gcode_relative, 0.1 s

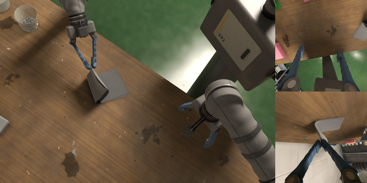R 538 -236 103, 15 79 -60, -99 16 -4, 2. L 379 170 258, 0 0 -100, 3 -100 0, 124. Camera 775 247 1261, -27 -25 -93, -85 52 11

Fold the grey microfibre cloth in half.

T1 G91 G1 X10.3 Y-1.1 Z-1.0 A0.7 B3.0 C0.1 S0.2
